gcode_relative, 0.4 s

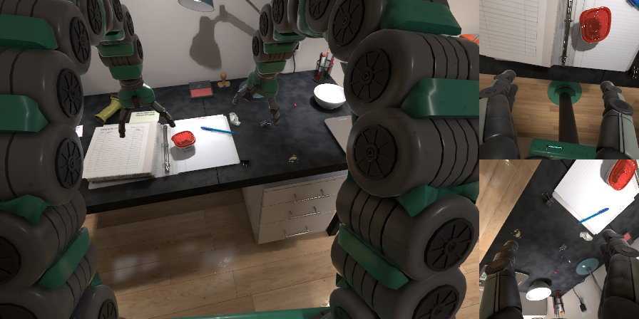R 686 -101 231, 23 9 -97, 59 78 21, 126, tips 0 -75 146, 12 74 147, -12 74 147. L 644 239 215, -1 1 -100, 19 -98 -1, 126, tips 0 75 145, 12 -74 147, -12 -74 147. Camera 28 -5 739, 66 -4 -75, -6 -100 0

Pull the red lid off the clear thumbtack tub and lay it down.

T1 G91 G1 X9.1 Y58.6 Z-35.8 A13.1 B-1.9 C-26.0 S126.1
T2 G91 G1 X47.3 Y-23.6 Z-30.8 A0.0 B0.0 C4.2 S126.1
